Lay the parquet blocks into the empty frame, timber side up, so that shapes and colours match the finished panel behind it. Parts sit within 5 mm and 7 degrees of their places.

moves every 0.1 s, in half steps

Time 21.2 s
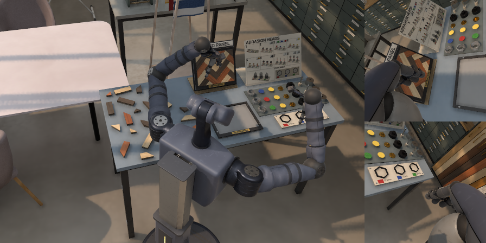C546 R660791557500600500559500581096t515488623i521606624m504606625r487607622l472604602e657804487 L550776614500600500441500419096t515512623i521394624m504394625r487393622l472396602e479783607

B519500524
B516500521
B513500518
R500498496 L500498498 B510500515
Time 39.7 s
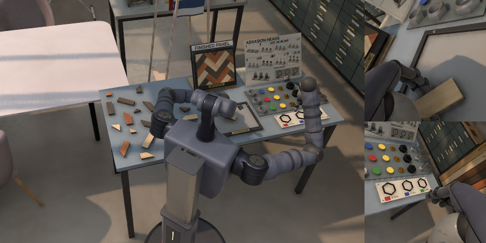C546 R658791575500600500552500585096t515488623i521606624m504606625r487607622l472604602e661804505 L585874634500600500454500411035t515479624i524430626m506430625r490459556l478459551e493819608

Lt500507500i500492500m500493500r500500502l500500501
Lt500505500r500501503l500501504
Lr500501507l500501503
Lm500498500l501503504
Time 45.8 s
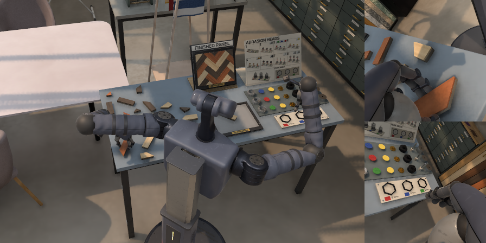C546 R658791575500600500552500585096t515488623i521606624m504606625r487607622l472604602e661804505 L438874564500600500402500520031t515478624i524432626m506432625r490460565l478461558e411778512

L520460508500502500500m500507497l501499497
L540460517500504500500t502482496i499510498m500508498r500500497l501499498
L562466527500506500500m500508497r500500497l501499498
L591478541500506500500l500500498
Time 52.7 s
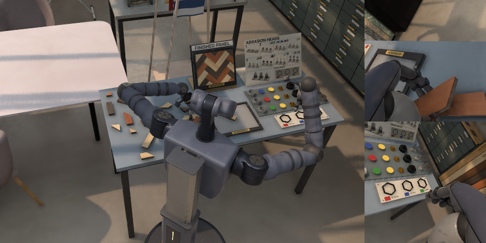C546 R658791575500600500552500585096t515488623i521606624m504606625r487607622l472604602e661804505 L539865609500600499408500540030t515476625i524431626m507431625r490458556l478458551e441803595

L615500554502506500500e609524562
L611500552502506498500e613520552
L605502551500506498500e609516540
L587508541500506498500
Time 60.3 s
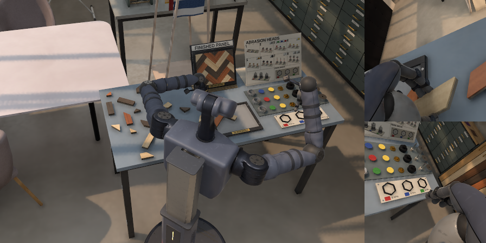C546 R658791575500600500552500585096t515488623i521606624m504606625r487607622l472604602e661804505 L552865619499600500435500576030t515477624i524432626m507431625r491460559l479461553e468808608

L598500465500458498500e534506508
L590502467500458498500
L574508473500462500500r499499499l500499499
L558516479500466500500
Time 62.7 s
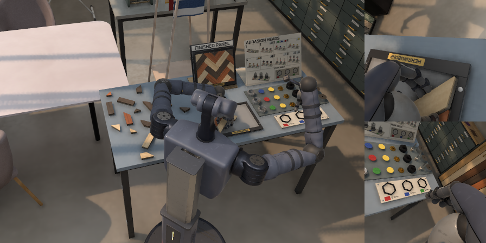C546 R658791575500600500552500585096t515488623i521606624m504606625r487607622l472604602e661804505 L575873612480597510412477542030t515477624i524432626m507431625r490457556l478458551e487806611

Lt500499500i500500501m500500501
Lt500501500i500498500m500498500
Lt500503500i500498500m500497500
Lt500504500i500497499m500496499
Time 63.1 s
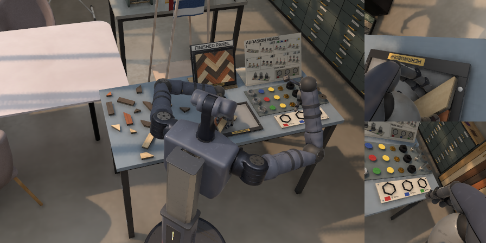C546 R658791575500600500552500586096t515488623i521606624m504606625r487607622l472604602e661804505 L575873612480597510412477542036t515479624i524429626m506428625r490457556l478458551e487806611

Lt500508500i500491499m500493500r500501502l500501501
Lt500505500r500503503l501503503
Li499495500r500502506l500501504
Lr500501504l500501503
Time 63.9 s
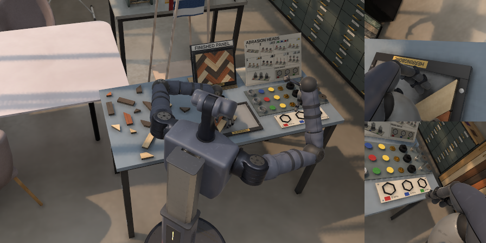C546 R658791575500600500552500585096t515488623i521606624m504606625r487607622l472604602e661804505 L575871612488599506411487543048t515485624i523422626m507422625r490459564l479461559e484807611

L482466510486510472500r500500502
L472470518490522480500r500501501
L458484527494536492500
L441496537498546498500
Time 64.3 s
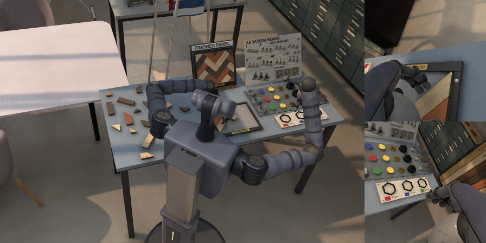C546 R658791575500600500552500585096t515488623i521606624m504606625r487607622l472604602e661804505 L568866616500600500421500561048t515485624i523422626m507422625r490460566l479461559e477810609

L421500549500548500500
L407500557500548502500e484490498
L403500559500548502500e490486500
L403500559500548502500e498490502
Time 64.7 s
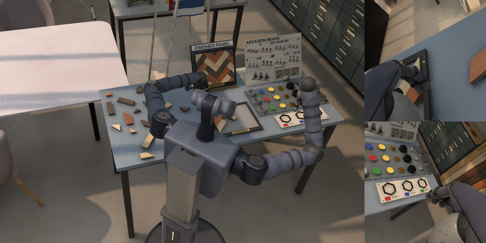C546 R658791575500600500552500586096t515488623i521606624m504606625r487607622l472604602e661804505 L548866627501600500446500584048t515485624i523422626m507422625r490460566l479461559e473809609

L403500559500548502500e500490502
L407502559500548502500
L409506557500548502500
L421510549500546502500
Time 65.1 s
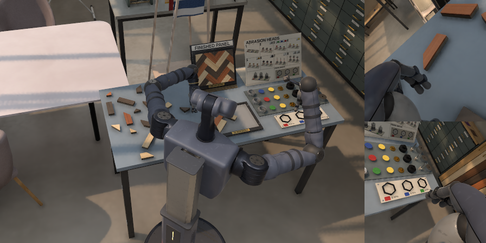C546 R658791575500600500552500585096t515488623i521606624m504606625r487607622l472604602e661804505 L529867640501600499478501598048t515485624i523422626m507422625r490460566l479461559e474808609

L435518539502542502500
L454522529502534504500
L472520518502524504500
L486514508500514502500
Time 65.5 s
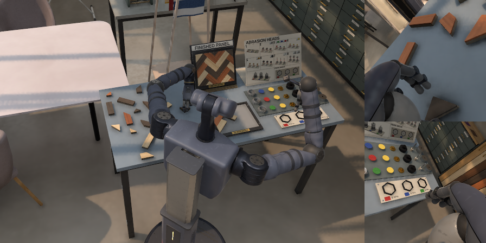C546 R658791575500600500552500585096t515488623i521606624m504606625r487607622l472604602e661804505 L521871645501600500500500600048t515485624i523422626m507422625r490460566l479461559e478808610

hold
hold
L500500500502500502500
hold
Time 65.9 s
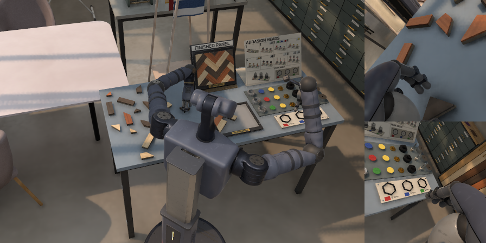C546 R658791575500600500552500585096t515488623i521606624m504606625r487607622l472604602e661804505 L520871645500600500502500600048t515485624i523422626m507422625r490460566l479461559e478809610

hold
L502514500
L502526500500502500500
L502526498
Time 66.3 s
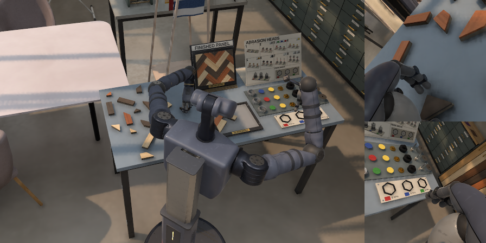C546 R658791575500600500552500585096t515488623i521606624m504606625r487607622l472604602e661804505 L520875645500600500502500600048t515485624i523422626m507422625r490460566l479461559e479810610

L502518498
hold
hold
hold
Lt500495500i500506500m500505500
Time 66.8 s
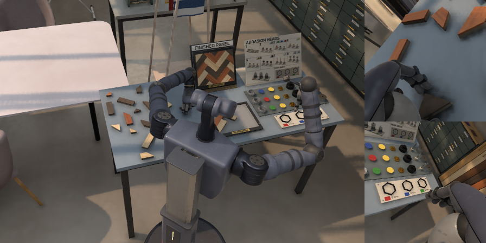C546 R658791575500600500552500585096t515488623i521606624m504606625r487607622l472604602e661804505 L520877645500600500503500600048t515485624i523422626m507422625r490460566l479461559e480811610

hold
Lt500495500i500506500m500505500
Lt500495500i500506500m500505500
Lt500496500i500506500m500505500
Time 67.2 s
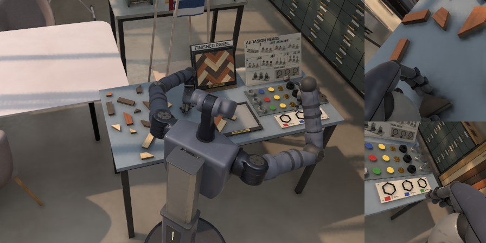C546 R658791575500600500552500585096t515488623i521606624m504606625r487607622l472604602e661804505 L520877645500600500502500600036t515480625i523429626m506428625r490460566l479461559e480811610

Lt500496500i500506500m500505500
Lt500495500i500506500m500505500
Lt500495500i500506500m500505500
L500496500t500499500i500502500m500506500
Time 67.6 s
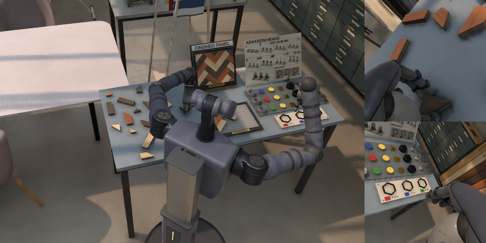C546 R658791575500600500552500585096t515488623i521606624m504606625r487607622l472604602e661804505 L520876645500600500502500600027t515476625i524435626m506433626r490460566l479461559e480811610

L500488500t500495499i500503499m500502499
L502476502500496500500t501490497i499505498m500503498r500500498l500499498e494480502
L508464502500486500500t501489497m500502498r500500497l501500497e492480502
L522458502500470500500t501490498e492484502
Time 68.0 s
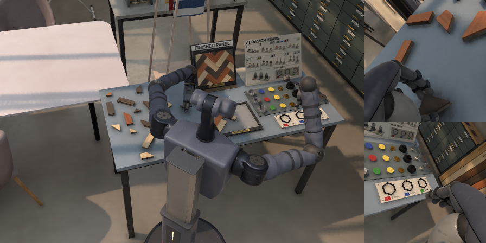C546 R658791575500600500552500586096t515488623i521606624m504606625r487607622l472604602e661804505 L521872645500600500498500600025t515475624i524436626m506434625r490460564l479461558e479808610

L538462503500452500500r500500497l501500498
L554470509500440500500m500504498r500500497l500500498
L568482511500436498500l500500498
L580492513500436498500t501490497i499506498r500500497l500500498
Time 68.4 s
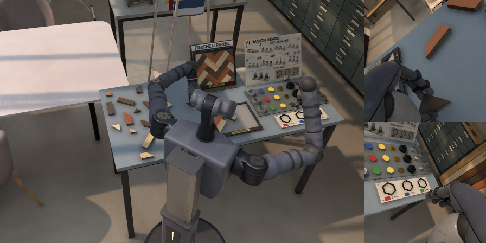C546 R658791575500600500552500585096t515488623i521606624m504606625r487607622l472604602e661804505 L532866647500600500459500591025t515475624i524436626m506434625r491460561l479461555e479807610

L584496513500436500500t501488497i499507498m500505499l500499498
L586500513500436500500r500499497l500499498e512502500
L586502511500436498500l500499498e506500500
L584500513502436498500
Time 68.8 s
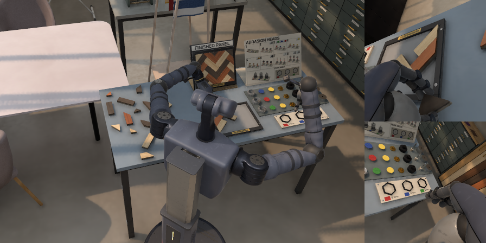C546 R658791575500600500552500586096t515488623i521606624m504606625r487607622l472604602e661804505 L550865649500600499422500562024t515475624i524436625m507434625r491459558l479460552e482808610

L584500513502436500500r499499499l500499499
L586500513502436500500
L586500511502436498500
L586500511502436498500r500499499l500499499e522488504
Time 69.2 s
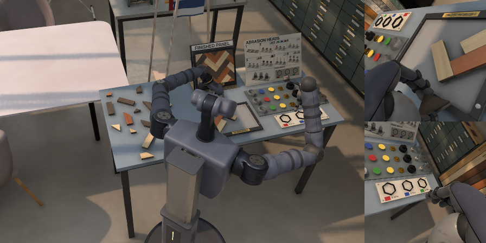C546 R658791575500600500552500585096t515488623i521606624m504606625r487607622l472604602e661804505 L568865652500600499402500520024t515475624i524436625m507434625r490458557l478459552e485808611

L586502511502436500500
L586500513502436500500
L586500513502436500500
L586500513502436500500
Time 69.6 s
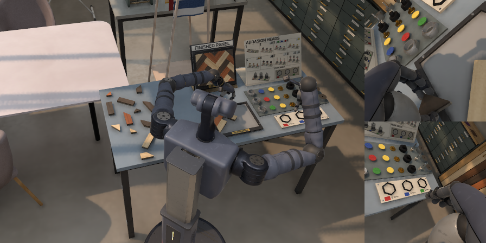C546 R658791575500600500552500585096t515488623i521606624m504606625r487607622l472604602e661804505 L586865655500600499404499473024t515475624i524436625m507434625r490458556l478458551e495804611

L586500513504436500500
L584500513504436500500e596476487
L580500513502436500500e604478477
L570504511502440500500
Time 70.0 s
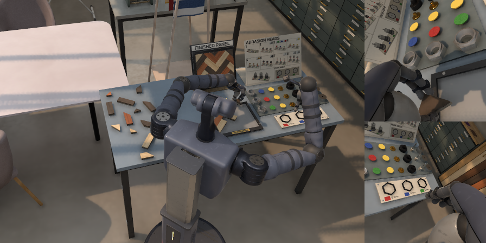C546 R658791575500600500552500585096t515488623i521606624m504606625r487607622l472604602e661804506 L604865658500600498426499432024t515475624i524436625m507434625r490458556l478458551e514800608

L558512509504446502500
L540516505504456502500
L524518504502470502500
L510516504502482500500
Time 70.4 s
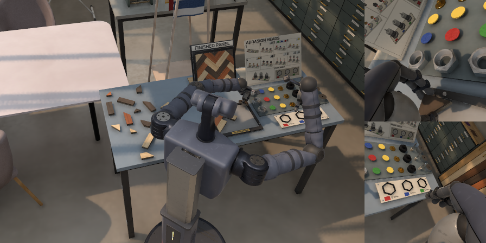C546 R658791575500600500552500585096t515488623i521606624m504606625r487607622l472604602e661804506 L613868659500600499452499413024t515475624i524436625m507434625r490458556l478458551e531802601

hold
hold
hold
hold
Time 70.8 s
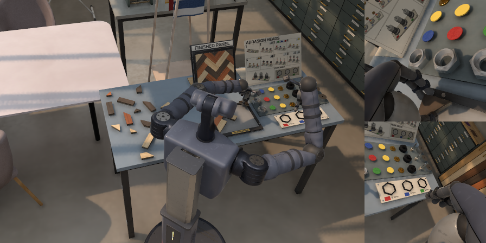C546 R658791575500600500552500586096t515488623i521606624m504606625r487607622l472604602e661804506 L613869660501600500455500411024t515475624i524436625m507434625r490458556l478458551e532803600

L502510498500504502500
L502520498500506502500
L502522498500504500500
L500516500
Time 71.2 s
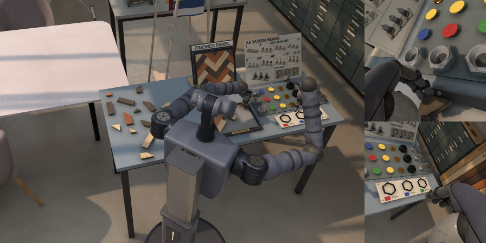C546 R658791575500600500552500585096t515488623i521606624m504606625r487607622l472604602e661804506 L614873659500600500452500412024t515475624i524436625m507434625r490458556l478458551e533805599

L500512500t502488498m499505498r500499500
L500506502
hold
hold
hold
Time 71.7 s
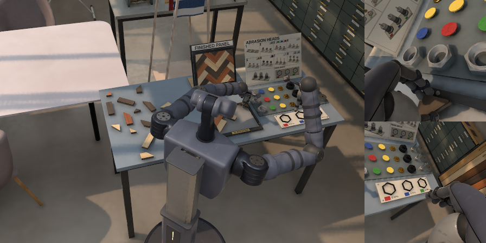C546 R658791575500600500552500585096t515488623i521606624m504606625r487607622l472604602e661804506 L614874660500600500452500412024t515474624i524436625m506435625r490457556l478458551e534806599

Lt501494499i499503499m500502499
Lt499500500i500501500m501500500
Lt500501500i500498500m500498500
Lt500502500i500497500m500497500
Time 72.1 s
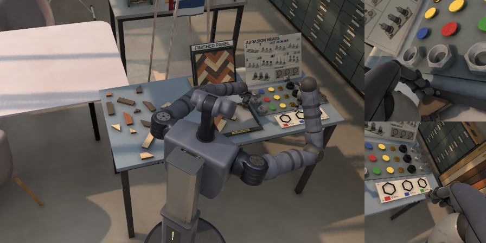C546 R658791575500600500552500585096t515488623i521606624m504606625r487607622l472604602e661804506 L614874660500600500452500412027t515477625i524435625m506434625r490457556l478458551e534806599

L500502500t501503500i500495500m499496500
Lt500507500i500489500m500492500r500501502l500501501
Lt500508500i500485500m500490500r500500504l501503503
Li500485499m501492500r500501504l500501504
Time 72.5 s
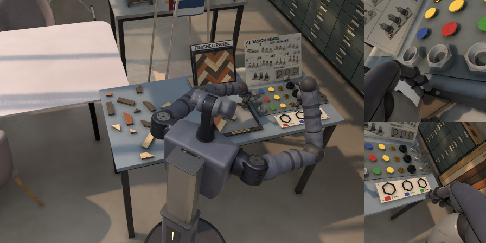C546 R658791575500600500552500585096t515488623i521606624m504606625r487607622l472604602e661804506 L614874660500600500452500412045t515483625i524423625m506424625r490458559l478460553e534806599

Lt500502499i500489499r500502506l500501503
Li500496500r500502505l500501506
L500494500i500503501r500501504
L500486500i500505501m500498501
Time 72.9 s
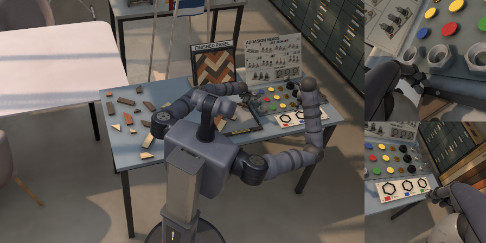C546 R658791575500600500552500585096t515488623i521606624m504606625r487607622l472604602e661804506 L614873659500600500452500412049t515484624i524418625m506422625r490459564l478461559e534806599

L494474500i500505500r500500502
L486464496m500500501
L468464490500502500500i500501500m500501500
L444476485e423462541
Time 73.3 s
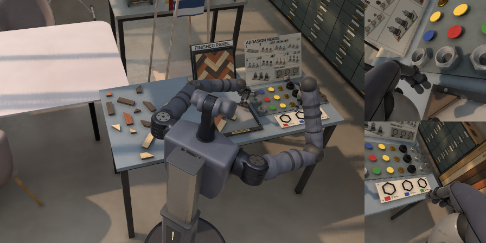C546 R658791575500600500552500585096t515488623i521606624m504606625r487607622l472604602e661804506 L609867658500600501451500413047t515484624i524422625m506422626r490460566l478461559e527801603

L418490477e401462543
L394498470498502500500t500500501e379462540
L380500466
L373500464498502500500
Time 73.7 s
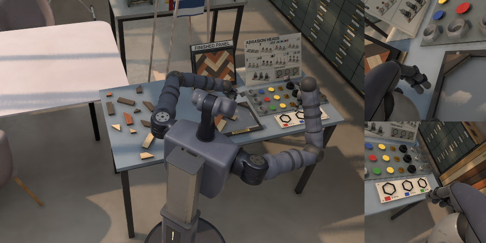C546 R658791575500600500552500585096t515488623i521606624m504606625r487607622l472604602e661804505 L587866652500600501451501413047t515484625i524422625m506422626r490460566l478461559e503793611

L371500462
L371500462e372486496
L373500464498502500500e372486484
L373502464e374490474
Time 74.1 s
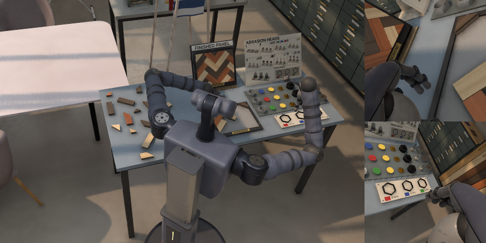C546 R658791575500600500552500585096t515488623i521606624m504606625r487607622l472604602e661804505 L560866644501600501450501414047t515484625i524422625m506422626r490460566l478461559e475790611

L373502464498502502500
L373498464
L371502462498502502500
L373500464
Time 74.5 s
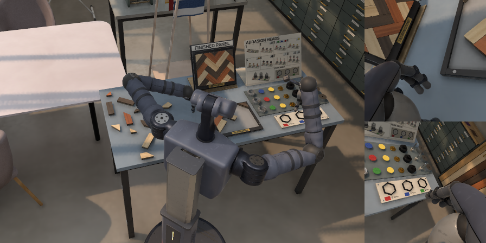C546 R658791575500600500552500586096t515488623i521606624m504606625r487607622l472604602e661804506 L533866636500600500449500414047t515484625i524422625m506422626r490460566l478461559e448791600

L373500464500502500500
L375500464
L373502464498502502500
L375502464
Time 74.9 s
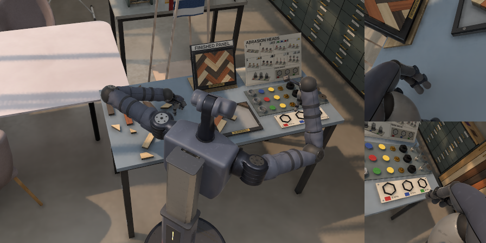C546 R658791575500600500552500586096t515488623i521606624m504606625r487607622l472604602e661804506 L506866628500600500448500415047t515484625i524422625m506422626r490460566l478461559e424795579

L375500464500502500500
L375500464500502500500e436520359
L373500464e452512361
L375500464498502500500e466502366
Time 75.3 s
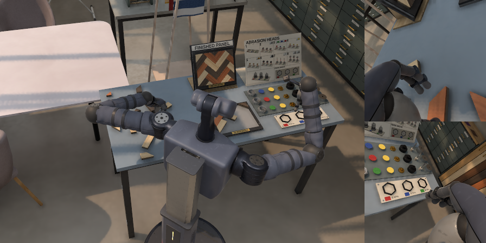C546 R658791575500600500552500586096t515488623i521606624m504606625r487607622l472604602e661804506 L479866620500600500447500415047t515484625i524422625m506422626r490460566l478461559e411798550

L373502464e480488380
L374500466500502502500e490486390
L373500464500504502500e499486402
L373500464e505496412
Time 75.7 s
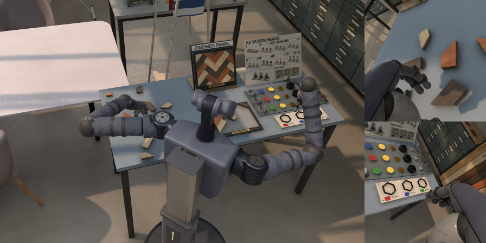C546 R658791575500600500552500586096t515488623i521606624m504606625r487607622l472604602e661804505 L453866612500600500445500416047t515484625i524422625m506422626r490460566l478461559e408796525

L378502466e509510426
L384506468500502500500
L400510469
L418518475
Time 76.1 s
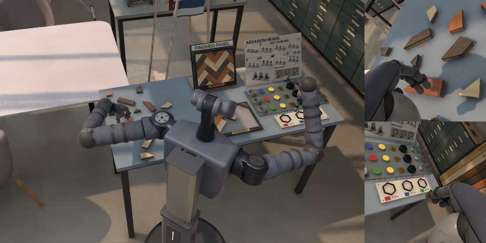C546 R658791575500600500552500585096t515488623i521606624m504606625r487607622l472604602e661804505 L429868605500600500445501417047t515484625i524422625m506422626r490460566l478461559e410799511

L442522483
L464520491500502500500
L482514496
hold
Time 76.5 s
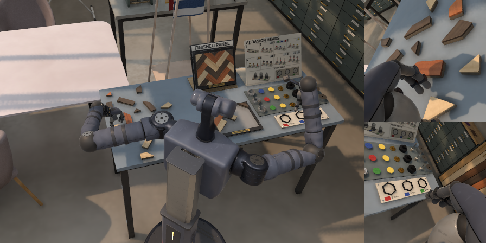C546 R658791575500600500552500585096t515488623i521606624m504606625r487607622l472604602e661804505 L422871604501600500444501417047t515484625i524422625m506422626r490460566l478461559e411803509

hold
hold
L500514498
L500528498
L500526500
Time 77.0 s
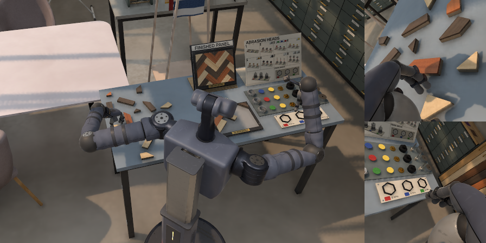C546 R658791575500600500552500585096t515488623i521606624m504606625r487607622l472604602e661804505 L422874603500600500444500417047t515484625i524422625m506422626r490460566l478461559e411804509

L500516502
L500508500
hold
hold
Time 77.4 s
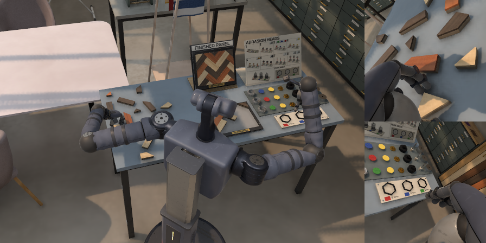C546 R658791575500600500552500585096t515488623i521606624m504606625r487607622l472604602e661804505 L422877603500600500444501417047t515484625i524422625m506422626r490460566l478461559e411805510

hold
Lt500495500i500505500m500505500
hold
Lt500495500i500505500m500505500
Lt500495500i500505500m500506500
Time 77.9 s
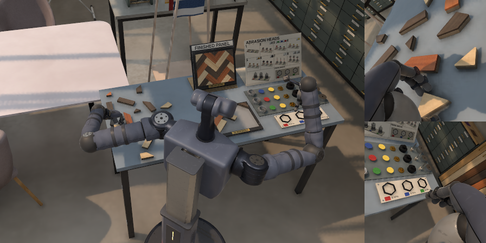C546 R658791575500600500552500585096t515488623i521606624m504606625r487607622l472604602e661804505 L422877603500600500444501417038t515480625i524427625m506427626r490460566l478461559e411805510

Lt500495500i500505500m500505500
Lt500495500i500505500m500506500
Lt500495500i500505500m500506500
Lt500495500i500505500m500506500
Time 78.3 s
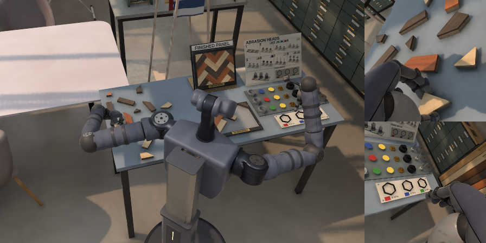C546 R658791575500600500552500585096t515488623i521606624m504606625r487607622l472604602e661804505 L422877603500600500444501417027t515475625i524432626m506433626r490460566l478461559e411805510

L500494500t500498500i500501500m500501500
L500486500t500493498i499502499m500502498r500500499
L500476506500498500500t501488497i499503499m500504498r500500497l501499498
L500464514500494500500t501486496i499506498m500507497
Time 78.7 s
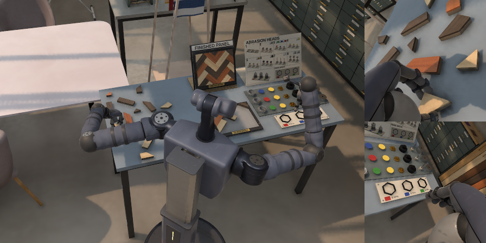C546 R658791575500600500552500585096t515488623i521606624m504606625r487607622l472604602e661804505 L422874604500600500444501417025t515473625i524433625m506434625r490460565l478461559e411803510

L502460532500488500500r500500497l501499497
L507462556500480500500i499507498r500500497
L515470582500472500500l500500498e487474566
L527482604498468500500m500507498r500500497l500500498e487470590
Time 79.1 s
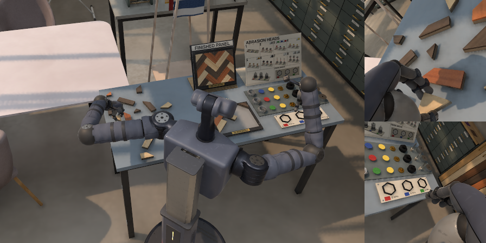C546 R658791575500600500552500585096t515488623i521606624m504606625r487607622l472604602e661804505 L424866615500600500457500410024t515473624i524433625m506434625r490460561l479460556e409798518

L540492615500468502500e494472612
L552498619500468502500r500500497l500499498e502478618
L562500615502468500500e510486618
L570500609502468500500r500499498l500499498e518496616
